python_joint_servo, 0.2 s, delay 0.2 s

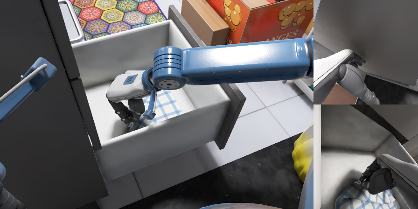R joints -20 35 -9 105 14 -46 25, 487 -405 189, -4 -3 -100, 100 -1 -4, 0, tips 19 54 177, 35 69 178, 7 73 177, -14 59 80, -31 59 73. L joints 75 27 -101 133 32 -98 106, 509 -4 529, 0 0 -100, -100 0 0, 136, tips 21 16 175, 30 -149 177, 6 -149 178, -18 -150 173, -40 -147 146. Torso joints 34. Camera 236 22 911, 21 -56 -80, -93 -37 2
right.servo_j([-0.355, 0.619, -0.163, 1.838, 0.238, -0.795, 0.432])
right.gripper.move(0.000)
right.move_thumb(0.019, 0.054, 0.177)
right.move_index(0.035, 0.069, 0.178)
right.move_middle(0.007, 0.073, 0.177)
right.move_ring(-0.014, 0.059, 0.080)
right.move_little(-0.031, 0.059, 0.073)
left.servo_j([1.302, 0.472, -1.758, 2.320, 0.567, -1.710, 1.856])
left.gripper.move(0.136)
left.move_thumb(0.021, 0.016, 0.175)
left.move_index(0.030, -0.149, 0.177)
left.move_middle(0.006, -0.149, 0.178)
left.move_ring(-0.018, -0.150, 0.173)
left.move_little(-0.040, -0.147, 0.146)
torso.move(0.034)

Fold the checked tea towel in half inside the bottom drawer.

right.servo_j([-0.399, 0.846, -0.220, 1.935, 0.471, -0.820, 0.288])
right.move_thumb(0.025, 0.085, 0.164)
right.move_index(0.030, 0.056, 0.172)
right.move_middle(0.007, 0.060, 0.170)
right.move_ring(-0.014, 0.061, 0.079)
right.move_little(-0.030, 0.059, 0.072)
left.servo_j([1.302, 0.473, -1.759, 2.321, 0.566, -1.710, 1.857])
